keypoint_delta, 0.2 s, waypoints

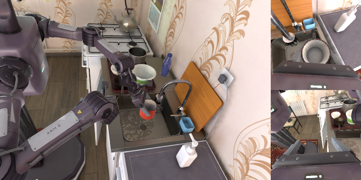R -103 599 543, -33 54 77, 94 10 33, 110. L 164 710 613, 63 77 -13, -21 0 -98, 82. Camera 1707, 9 69 72, 99 -13 0

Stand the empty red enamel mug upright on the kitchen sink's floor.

R500533500500498501500498500 L499532501503499509499499489
